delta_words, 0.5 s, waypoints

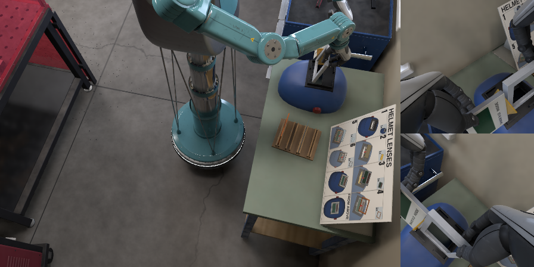R 412 1123 783, -40 91 13, 89 42 -17, 0, tips 16 40 123, 21 52 125, 4 52 125. L 455 1142 934, -38 90 -21, -90 -30 32, 2, tips 15 -37 124, 20 -54 125, 5 -54 124. Base. Camera 2244, -5 91 40, 100 6 0

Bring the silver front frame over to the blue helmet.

R left 6 up 3 away 3 tipaway 0t505535480i498475486m500490495 L left 9 up 3 away 2 tipaway 0 close 2t506461479i499525486m500513493 B500500500
